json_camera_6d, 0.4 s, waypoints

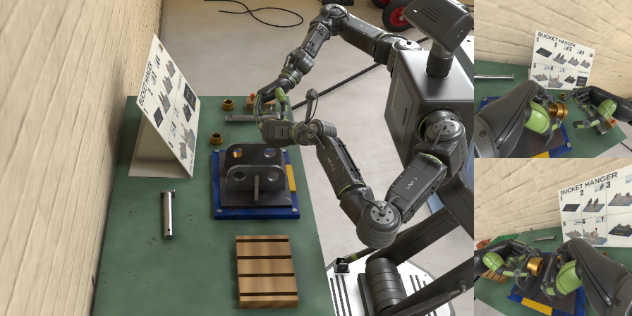R 98 -114 1869, 2 94 -33, -100 0 -6, 37, tips 15 11 125, 15 82 126, 6 44 74, -10 40 66, -21 39 60. L 101 -88 1819, -5 -6 100, 100 -1 5, 16, tips 14 -26 124, 15 -69 125, 6 -45 63, -10 -42 56, -22 -41 51. Base. Camera 2072, 3 -79 -61
{"right": {"position": [0.098, -0.114, 1.869], "rotation": [0.056, -0.328, -0.943, -0.998, 0.000, -0.060], "gripper": 0.037, "thumb": [0.015, 0.011, 0.125], "index": [0.015, 0.082, 0.126], "middle": [0.006, 0.044, 0.074], "ring": [-0.010, 0.040, 0.066], "little": [-0.021, 0.039, 0.060]}, "left": {"position": [0.101, -0.088, 1.819], "rotation": [-0.006, -0.998, -0.057, 0.999, -0.008, 0.046], "gripper": 0.016, "thumb": [0.014, -0.026, 0.124], "index": [0.015, -0.069, 0.125], "middle": [0.006, -0.045, 0.063], "ring": [-0.010, -0.042, 0.056], "little": [-0.022, -0.041, 0.051]}, "base": [0.000, 0.000, 0.000]}

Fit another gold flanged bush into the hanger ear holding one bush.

{"right": {"position": [0.101, -0.100, 1.845], "rotation": [0.056, -0.424, -0.904, -0.998, -0.001, -0.062], "gripper": 0.037, "thumb": [0.015, 0.011, 0.125], "index": [0.015, 0.083, 0.126], "middle": [0.006, 0.044, 0.074], "ring": [-0.010, 0.040, 0.065], "little": [-0.021, 0.039, 0.060]}, "left": {"position": [0.101, -0.088, 1.819], "rotation": [-0.004, -0.998, -0.055, 0.999, -0.006, 0.047], "gripper": 0.001, "thumb": [0.016, -0.045, 0.119], "index": [0.018, -0.049, 0.120], "middle": [0.006, -0.045, 0.063], "ring": [-0.010, -0.043, 0.056], "little": [-0.021, -0.041, 0.051]}, "base": [0.000, 0.000, 0.000]}
